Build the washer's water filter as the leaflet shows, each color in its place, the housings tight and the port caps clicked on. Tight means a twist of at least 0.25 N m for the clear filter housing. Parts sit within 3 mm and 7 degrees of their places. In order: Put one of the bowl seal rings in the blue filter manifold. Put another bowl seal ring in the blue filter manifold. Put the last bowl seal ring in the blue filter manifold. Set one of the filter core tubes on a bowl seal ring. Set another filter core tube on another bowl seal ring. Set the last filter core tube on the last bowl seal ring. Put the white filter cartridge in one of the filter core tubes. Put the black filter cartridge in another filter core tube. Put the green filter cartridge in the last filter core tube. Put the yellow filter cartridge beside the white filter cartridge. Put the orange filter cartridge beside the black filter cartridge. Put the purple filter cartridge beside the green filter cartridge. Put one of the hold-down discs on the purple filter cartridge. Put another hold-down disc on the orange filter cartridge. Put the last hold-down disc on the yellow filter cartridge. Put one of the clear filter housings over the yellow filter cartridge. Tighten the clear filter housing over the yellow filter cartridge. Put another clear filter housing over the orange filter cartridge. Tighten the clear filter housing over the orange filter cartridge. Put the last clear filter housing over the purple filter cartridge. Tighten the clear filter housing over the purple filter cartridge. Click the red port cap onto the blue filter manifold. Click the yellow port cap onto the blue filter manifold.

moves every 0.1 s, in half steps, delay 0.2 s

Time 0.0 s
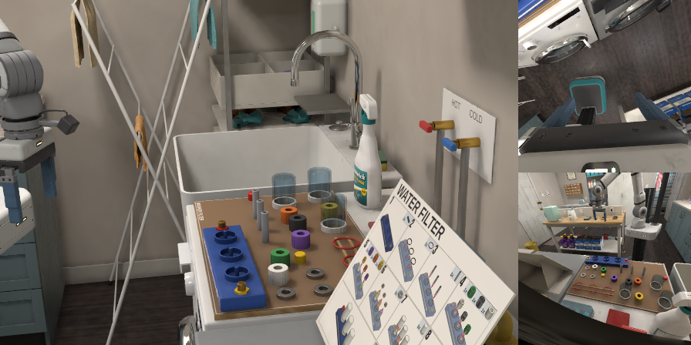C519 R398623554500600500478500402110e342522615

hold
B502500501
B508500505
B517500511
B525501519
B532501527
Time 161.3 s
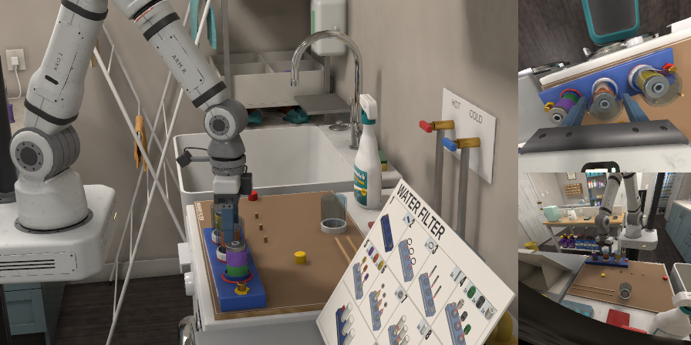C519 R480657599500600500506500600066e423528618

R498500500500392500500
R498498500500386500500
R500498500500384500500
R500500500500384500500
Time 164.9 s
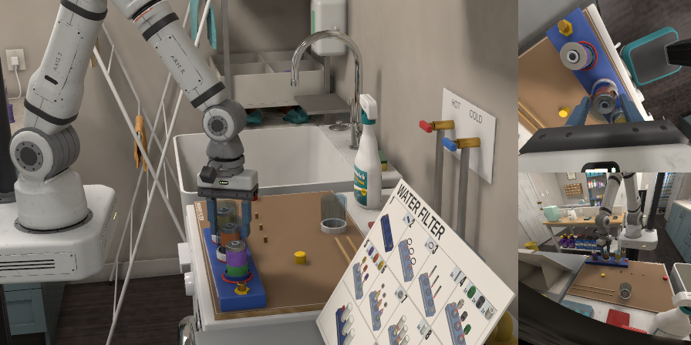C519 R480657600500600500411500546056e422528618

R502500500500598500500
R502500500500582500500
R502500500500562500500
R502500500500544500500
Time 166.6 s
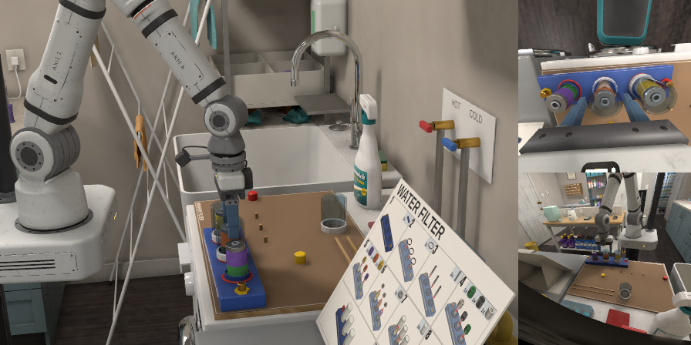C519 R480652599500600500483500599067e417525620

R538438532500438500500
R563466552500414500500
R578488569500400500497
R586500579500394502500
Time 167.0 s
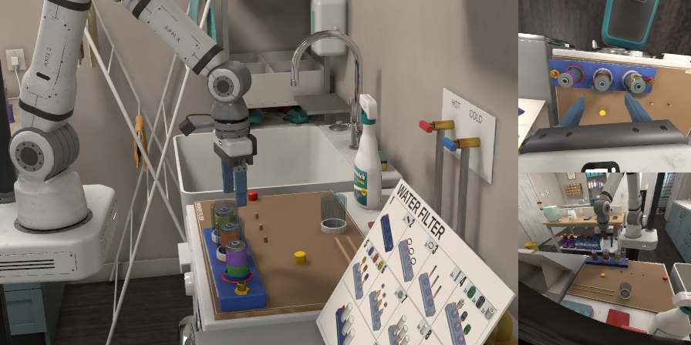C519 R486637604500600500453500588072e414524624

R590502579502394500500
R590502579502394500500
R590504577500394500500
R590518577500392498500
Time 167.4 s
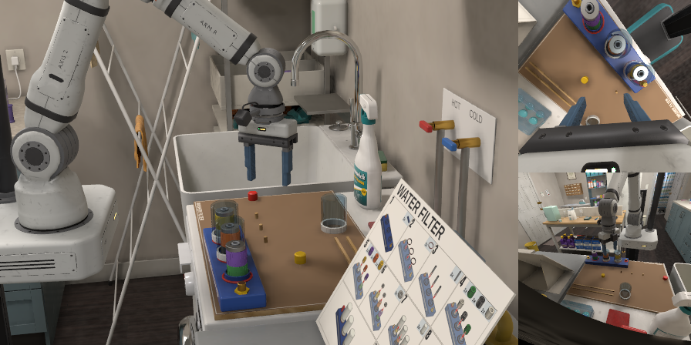C519 R504636621500600500404500528069e428529628

R588536577502392498500
R585556574502394500500
R581572572500396500500
R564566558500412498500
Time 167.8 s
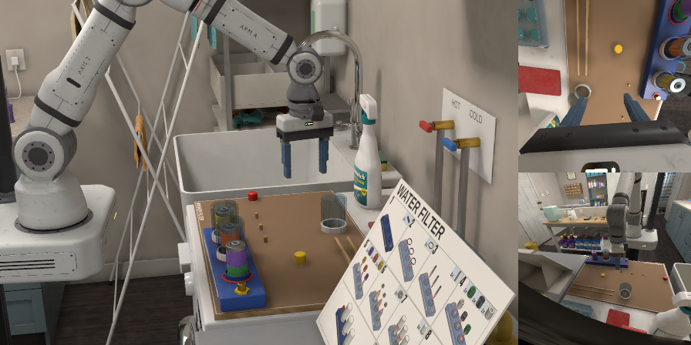C519 R523642638500600500413500450069e445540635

R541546539502436498500
R519522518502464498500
hold
hold
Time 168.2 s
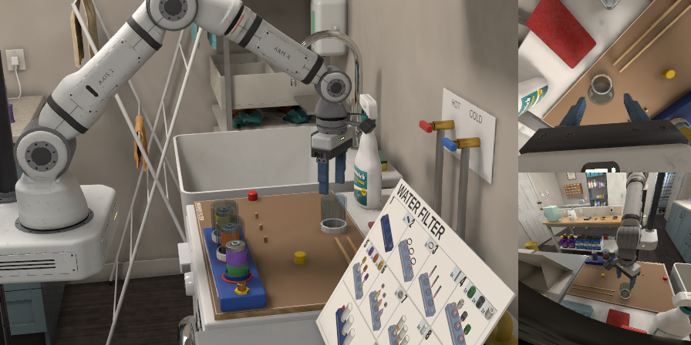C519 R535654649500600500455500411069e455550639

hold
hold
R498520500
R498542500
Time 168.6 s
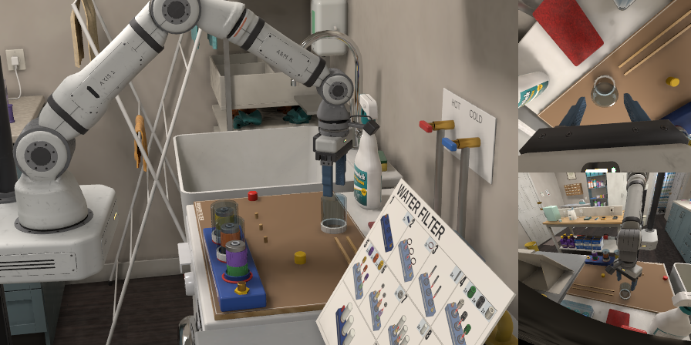C519 R535654649500600500457500410069e455550639

R498550500
R498546500
R498532500
R500518500500500500460
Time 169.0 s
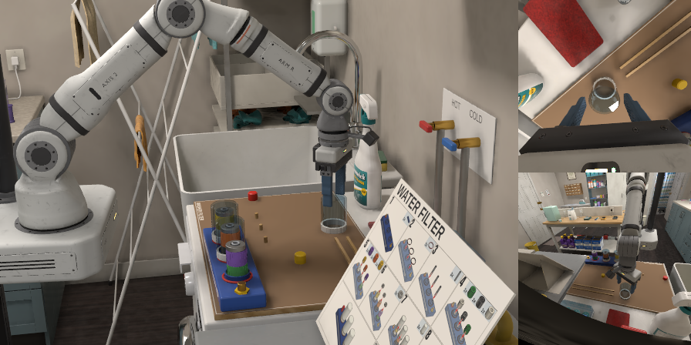C519 R535662649500600500457500410069e458553640

R500506500500500500460
R500500500500500500460
hold
R500500500500500500460
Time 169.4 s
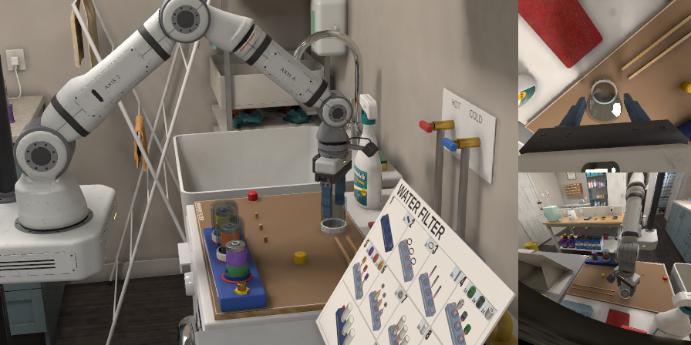C519 R535666649500600500457500410064e459554640

R500500500500500500490
R498498500500498500490
R495480495500490500490
R489456484500476500500
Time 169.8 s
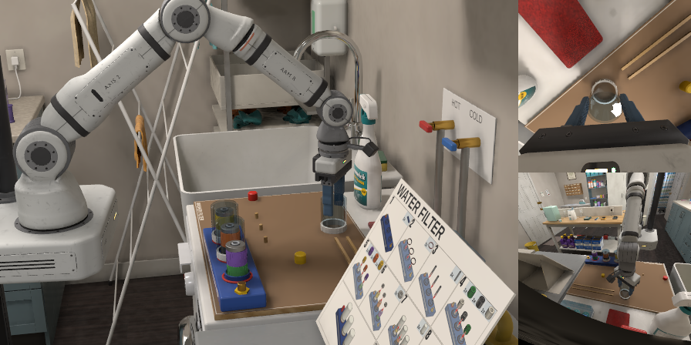C519 R535666649500600500457500410057e459554640

R468426457500444500500
R447404430500412500500
R431394408500394500500
R425396399500388500500
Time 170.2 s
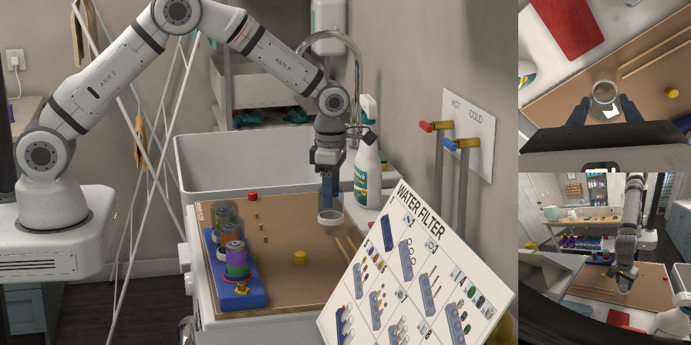C519 R530655642500600500487500401056e450544635

R421408396498386502500
R419426394498386502500
R423456397500388502500
R427482397500390502500
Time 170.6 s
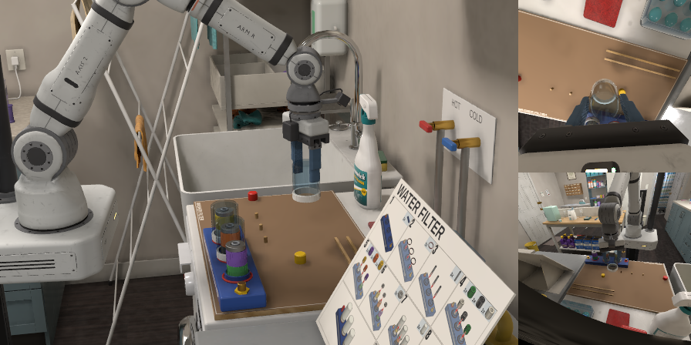C519 R514634620501600500565500424056e430530626

R427498397498392500500
R425502397498392500500
R426514399498390500500
R430530404498392502500
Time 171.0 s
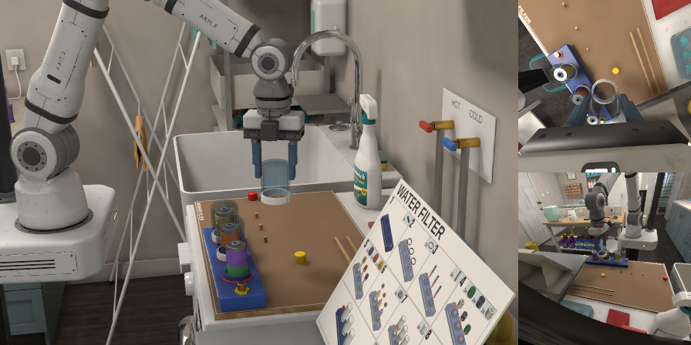C519 R498630598501600501600499496056e419526620

R443538421498406502500
R460536445500426500500
R478528469500456500500
R492518488
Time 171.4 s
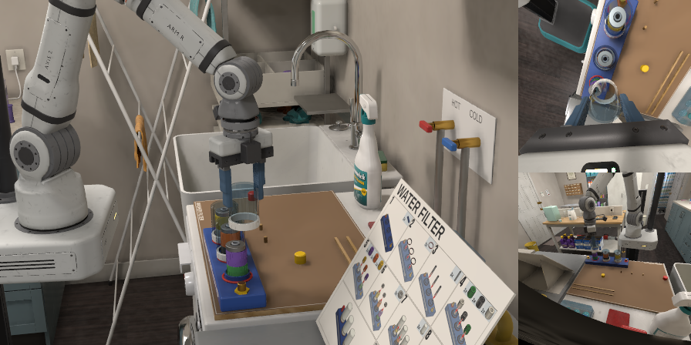C519 R485636580500600500576500565056e416526614

R498508498498496500500
hold
R500500500
hold
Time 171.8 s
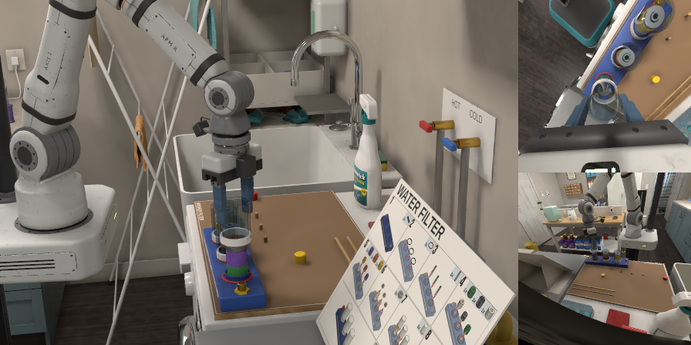C519 R483640577500600500567500574056e416526613

hold
R500518500
R500544502
R502562502
R502564502
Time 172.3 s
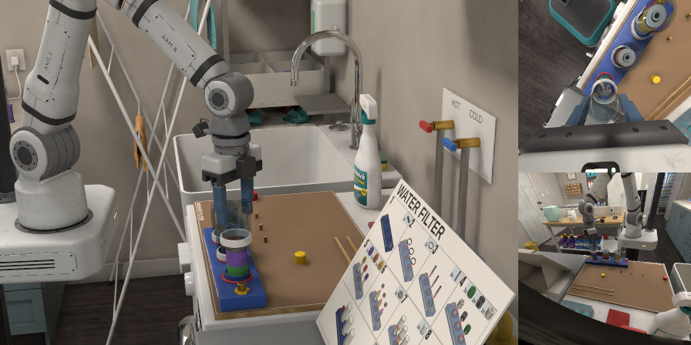C519 R483642577500600500567500574056e419527612

R500548500
R500528500
R500514500
R498508500
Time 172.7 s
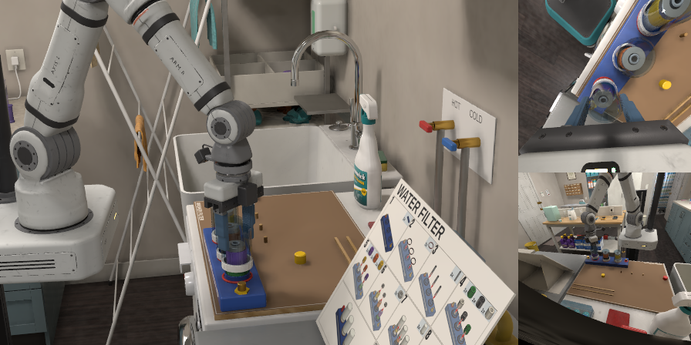C519 R484654577500600500567500574056e425530609

R498506500
R500506500
hold
hold
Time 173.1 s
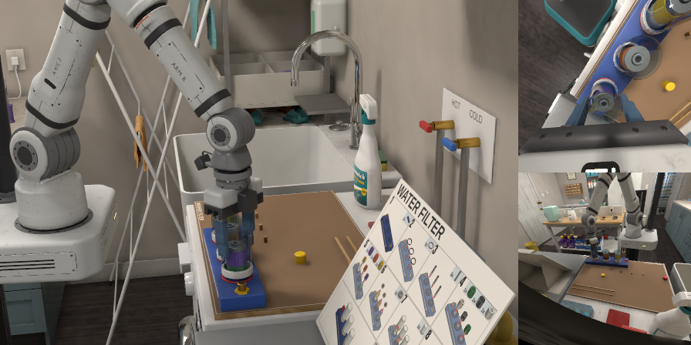C519 R483656577500600500567500574056e426531608

R502504502500550500500
R502504502500600500500
R502504502500618500500
R502504502500618500500
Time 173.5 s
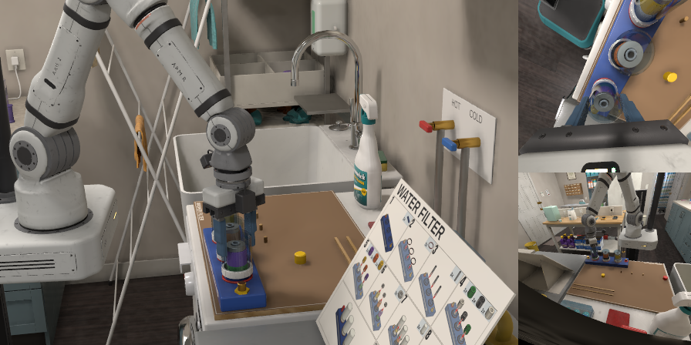C519 R483656577500600500589500546056e426531608

R502504500500620500500
R502504500500620500500
R502504500500620500500
R502504500500620500500
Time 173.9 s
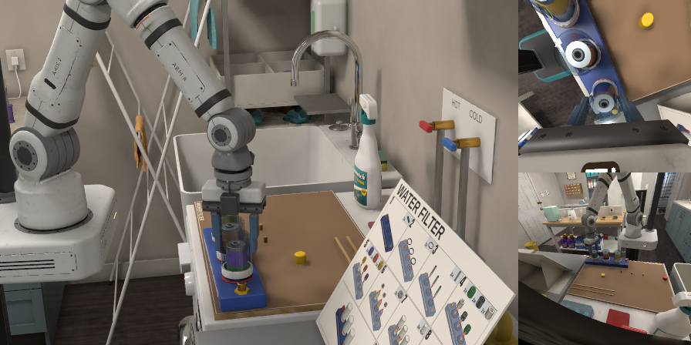C519 R483656577500600500592500460056e426531608

R504504501500620500500
R504504501500620498500
R502504500500620498500
R502504498500620500500
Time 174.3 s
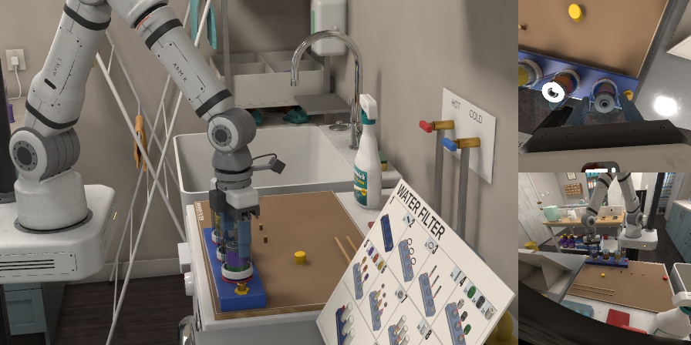C519 R483656577500600500527500404056e426531608

R502504498500620500500
R502504498500620500500
R502504498500620500500
R502504498500620500500
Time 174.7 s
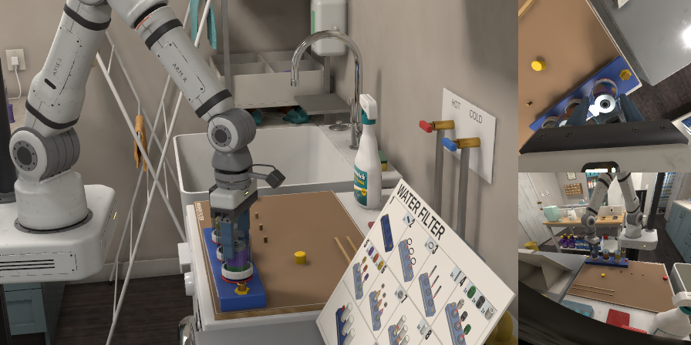C519 R483656578500600500442500419056e426531608

R502504498500620500500
R502504498500620500500
R502504498500620500500
R500504498500620500500
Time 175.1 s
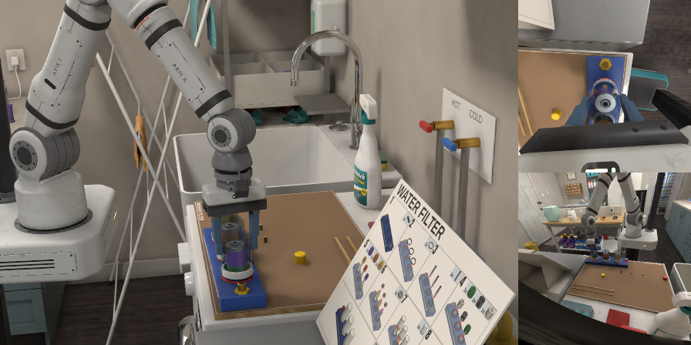C519 R483656578500600500400500494056e426531608

R500504500500620500500
R500504500500620500500
R500504500500620500500
R500504500500620500500
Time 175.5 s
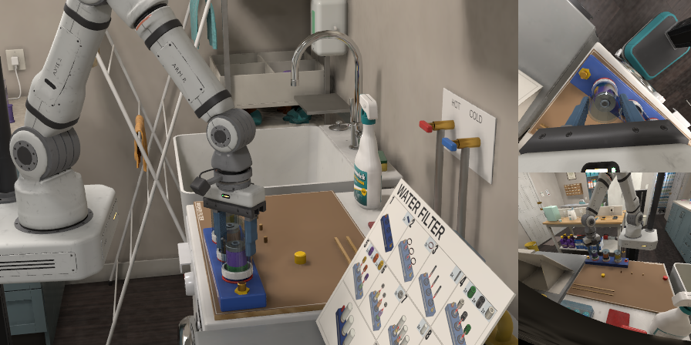C519 R483656578500600500432500574056e426531608

R500504500500620500500
R502504500500612500500
R502504500500572500500
hold
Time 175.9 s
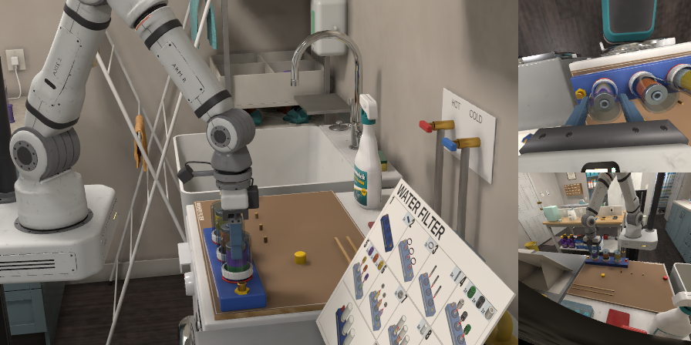C519 R484656577500600500513500599056e426531608

hold
R500504500500502500500
hold
hold
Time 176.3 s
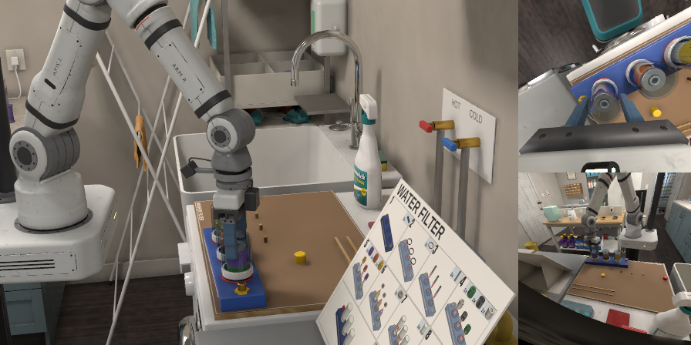C519 R484656577500600500524500597056e426531608

R500500500
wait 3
R500500500500500500514
R500500500500500500510
hold
hold
R500500500500496500500
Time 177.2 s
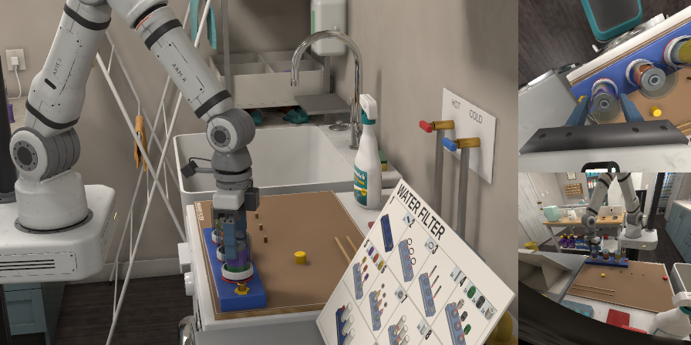C519 R484656577500600500524500597062e426531608

R500498500500460500500
R502496498500414500500
R502496498500388500500
R500498500500382500500
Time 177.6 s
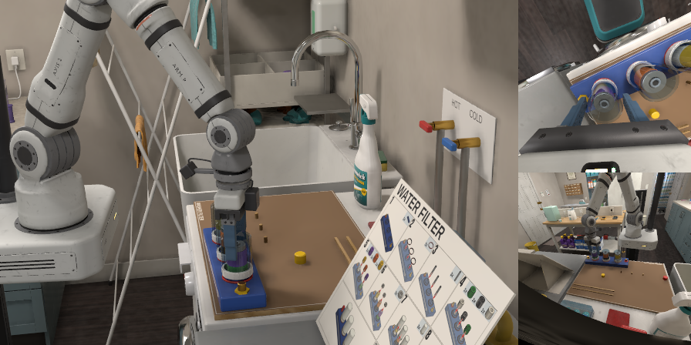C519 R484656577500600500503500600066e426531608

R500500500500382500500
R500500500500382500500
R500500500500382500500
R500500500500382500500
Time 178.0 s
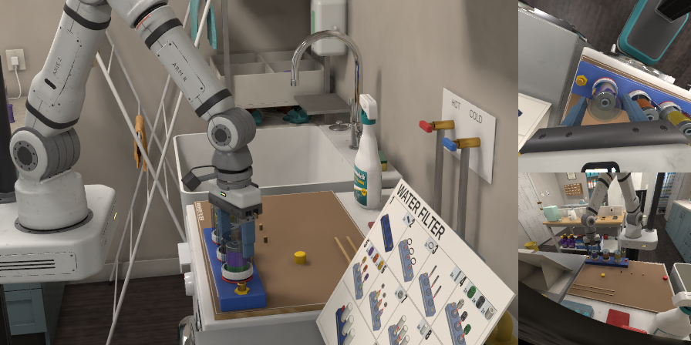C519 R484656578500600500425500566066e426531608

R500498500500382500500
R500498500500382500500
R500500500500382500500
R498500500500382500500
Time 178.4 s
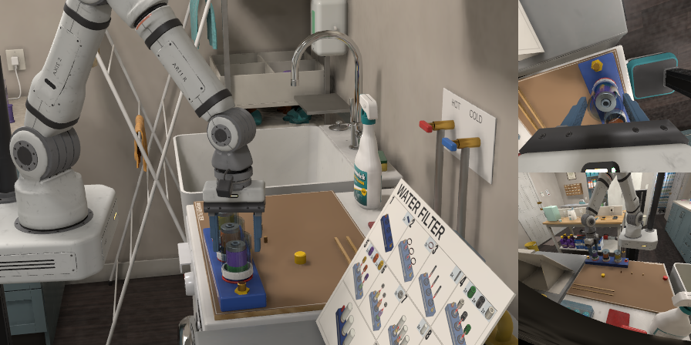C519 R483656578500600500401500484066e426531608

R500500500500382500500
R500500500500382500500
R500500500500382502500
R500500500500382500500
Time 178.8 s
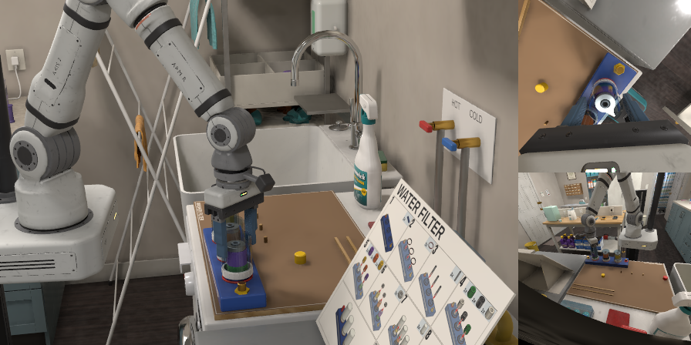C519 R483656578501600500450500413066e426531608

R500500500500382500500
R498500500500382500500
R500500502500382500500
R500500502500382500500
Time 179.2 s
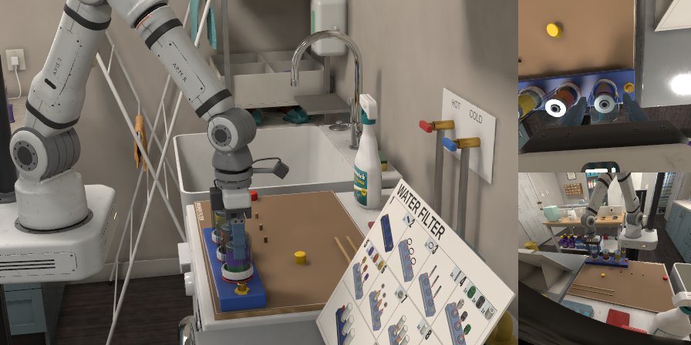C519 R483656577500600500536500407066e426531608

R500500500500382500500
R500500500500386500460
R500500500500422500460
R498500500500468500460
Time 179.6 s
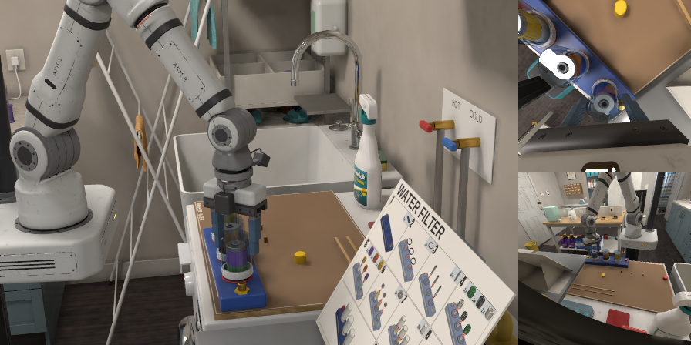C519 R483656577500600501595500469066e426531608

hold
R500498498500500498460
R502498498500500500490
R502498498500504500490
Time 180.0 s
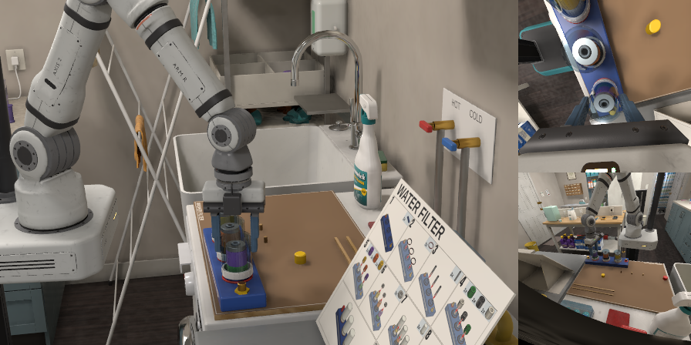C519 R483656577500600501600500493057e426531608

R500498498498540498490
R502498498498588500500
R502498498500614500500
R502498498498618500500
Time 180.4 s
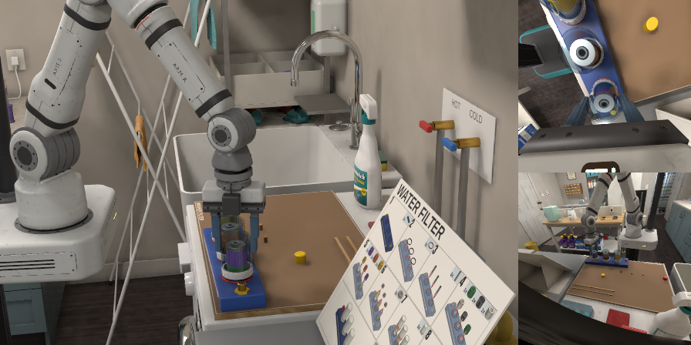C519 R483656577500600501596500473057e426531608

R502498498498618500500
R500498498500618500500
R500498498498620500500
R500498498498620500500
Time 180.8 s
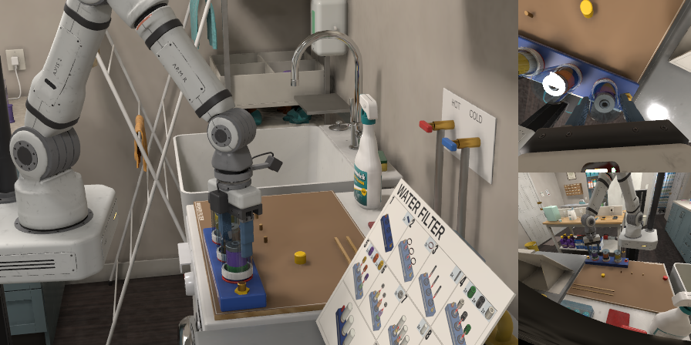C519 R483656577500600501540500408057e426531608

R500498498500618500500
R502498498500618500500
R502498500500618500500
R500498500500618500500
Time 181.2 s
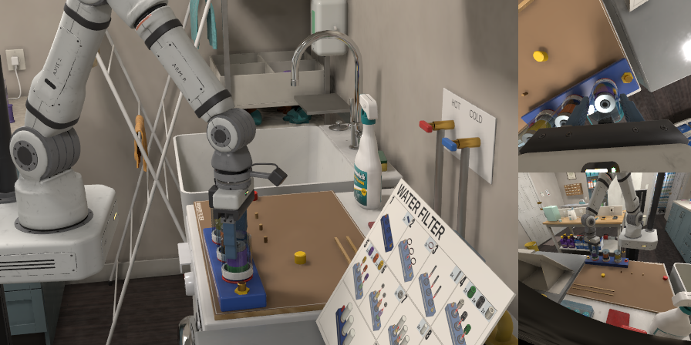C519 R483656578500600500454500411057e426531608

R500498500500618500500
R500498500500618502500
R500498500500618502500
R500498500500618500500
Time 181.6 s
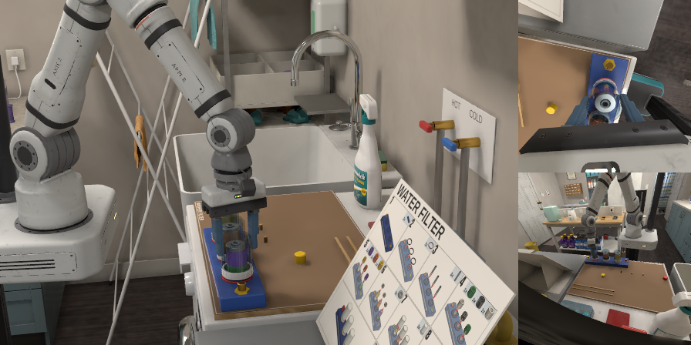C519 R483656578500600500402500480057e426531608

R500498500500618500500
R502498500500618500500
R502498500500618500500
R502498500500618500500
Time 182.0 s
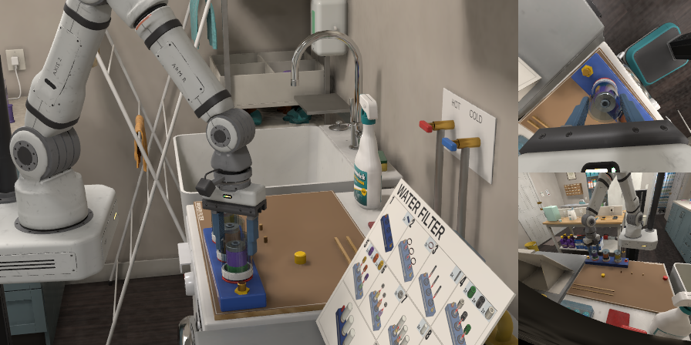C519 R483656578500600500422500563057e426531608

R502498500502618500500
R502498500502616500500
R502498500500580500500
R502498500500532500500
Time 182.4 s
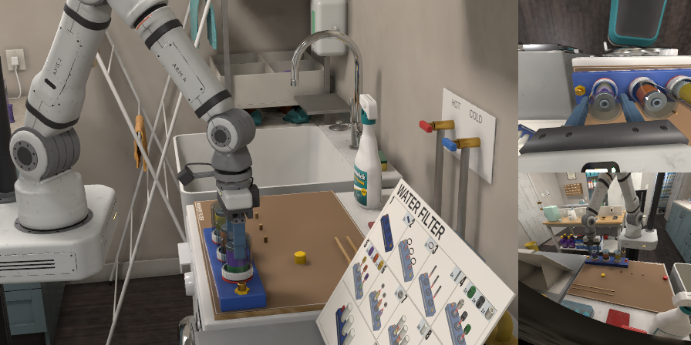C519 R484656577500600500500500600057e426531608

hold
hold
R502498500500500500514
R502498500500500500509
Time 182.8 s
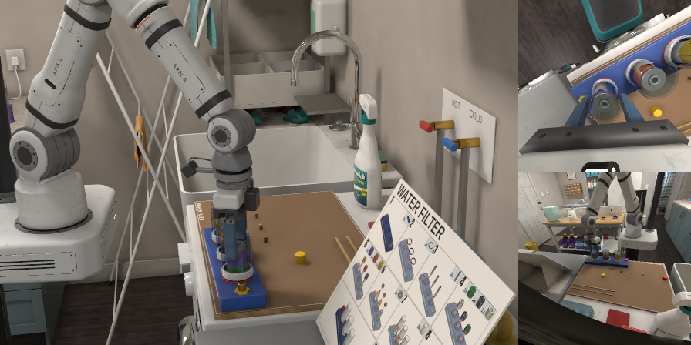C519 R484656577500600500525500597057e426531608

hold
hold
R498500500502480500500
R498500500502436500500
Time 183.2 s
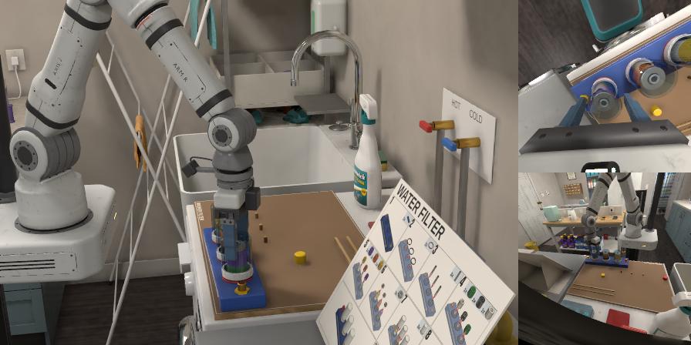C519 R484656577500600500525500597066e426531608

R500500500500398500500
R500500500500384500500
R500500500500382500500
R500500500500382500500
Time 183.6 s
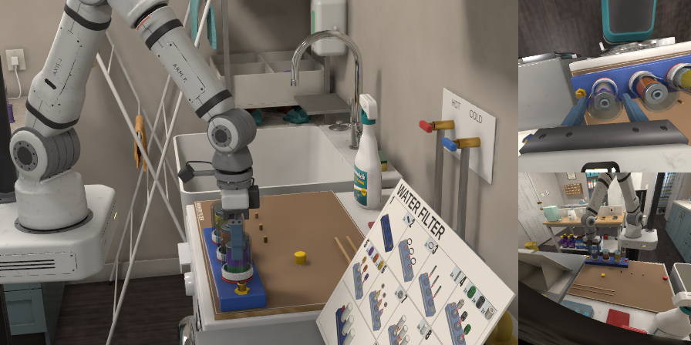C519 R484656578499600500471500596066e426531608

R500498500500382500500
R500498500500382500500
R500500500500382500500
R500500500500382500500
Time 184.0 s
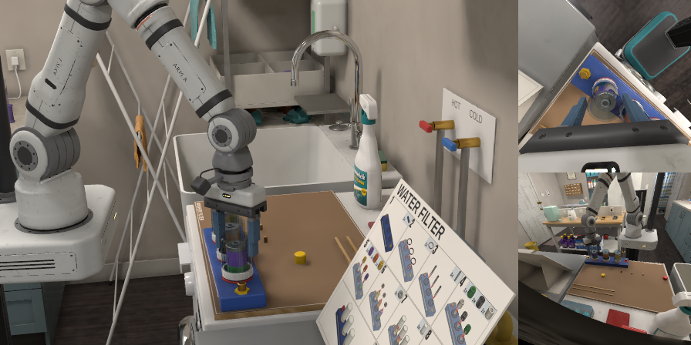C519 R484656578500600499408500538066e426531608

R500500500500382500500
R498500500500382500500
R498500500500382500500
R500498500500382500500
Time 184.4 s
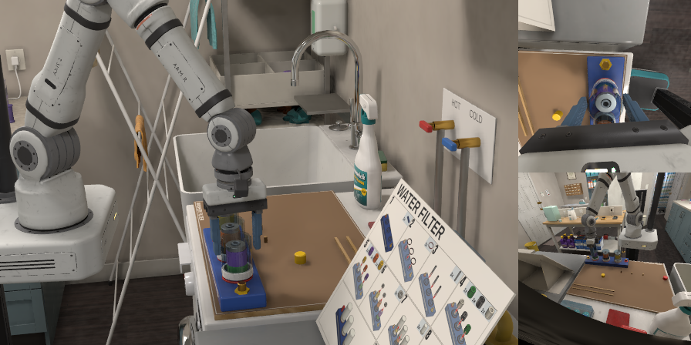C519 R483656578500600499412500453066e426531608

R500498500500382502500
R500500500500382502500
R500500500500382500500
R500500500500382500500
